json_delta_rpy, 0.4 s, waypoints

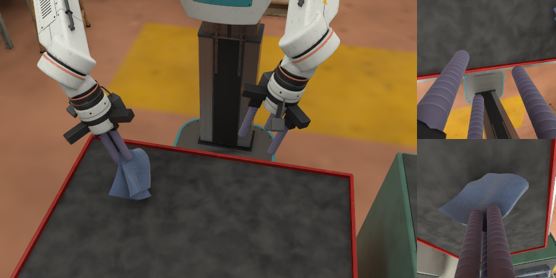R 762 -103 1071, 4 31 -95, -91 -38 -16, 10. L 688 189 1121, 5 -25 -97, 20 -95 25, 67. Camera 1327 205 1766, -68 -14 -72, -20 98 0

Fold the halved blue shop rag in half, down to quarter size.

{"right": {"position": {"x": 0.4, "y": -6.1, "z": -3.3}, "rotation": {"roll": 1.7, "pitch": -0.4, "yaw": 0.0}, "grip": 0.05}, "left": {"position": {"x": -0.3, "y": 0.5, "z": 0.1}, "rotation": {"roll": 0.1, "pitch": 0.0, "yaw": 0.0}}}
